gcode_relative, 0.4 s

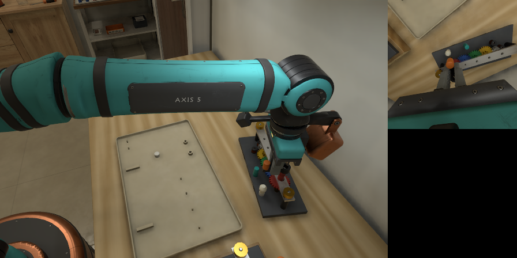R 904 -40 915, 0 1 -100, 20 98 0, 11. Camera 674 -363 1381, 10 72 -69, 98 -18 -4

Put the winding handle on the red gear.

G91 G1 X-0.9 Y0.9 Z-6.3 A0.0 B0.0 C0.0 S0.3
